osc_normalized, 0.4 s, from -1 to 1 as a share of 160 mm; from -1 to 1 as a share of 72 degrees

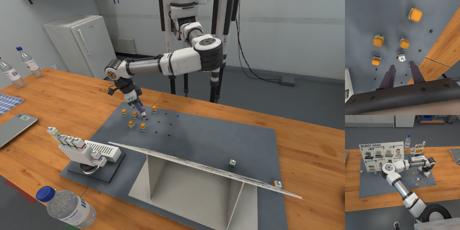R 601 -103 84, -15 19 -97, -80 -60 0, 38. Base. Camera 1057 318 591, -63 -34 -70, -41 91 -8

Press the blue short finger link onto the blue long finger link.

[0.005, -0.004, -0.122, 0.000, 0.000, 0.000, 0.31, 0.000, 0.000, 0.000]
